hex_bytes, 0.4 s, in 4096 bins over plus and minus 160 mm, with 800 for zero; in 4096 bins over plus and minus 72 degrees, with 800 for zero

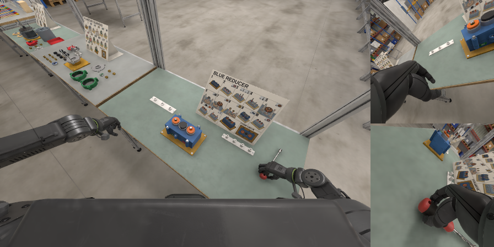R 410 674 141, 0 100 0, -68 0 73, 28, tips 13 18 104, 20 58 105, 5 59 105, -8 33 52, -17 33 47. L -323 508 299, 0 100 0, -17 0 -99, 10, tips 13 -24 105, 13 -56 106, 5 -37 62, -9 -34 55, -18 -33 50. Base. Head 0 56. Camera 1551, 0 83 56, 100 0 0

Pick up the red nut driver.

73C7FB52D800800800D668008008008008008008008008007F480C7EA7FC80D7F4800800800800800800E16800800800800800800800800800800800800800800800800800800800800
